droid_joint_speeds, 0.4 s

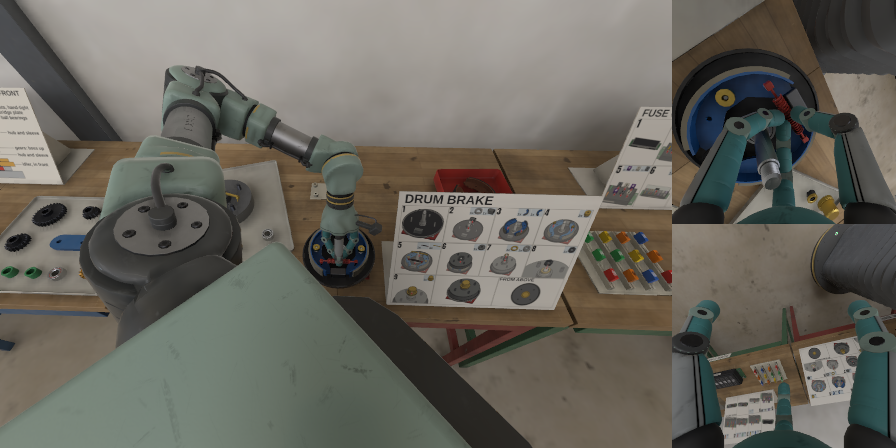R joints -10 122 25 109 -92 110 84, 363 -406 460, 0 0 -100, 0 100 0, 142, tips 0 -82 147, 71 41 147, -71 41 147. L joints 74 69 -105 120 -110 76 -110, 299 293 93, -24 -26 -94, -66 -66 35, 6, tips 0 17 146, 6 -4 145, -6 -4 146. Torso joints 497. Base. Head 48 54. Camera 74 54 682, 39 44 -81, 74 -67 0

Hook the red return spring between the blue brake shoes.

[0.00, 0.00, 0.00, 0.00, 0.00, 0.00, 0.00, 0.00, 0.000, 0.000, 0.000, 0.000, 0.000, 0.000, 0.000, 0.000, 0.000, -0.01, -0.01, -0.01, -0.04, 0.01, -0.01, -0.04, 1.00, 0.000, 0.000, 0.000, 0.000, 0.000, 0.000, 0.000, 0.000, 0.000, 0.000, 0.000, 0.000, 0.000, 0.00, 0.00]
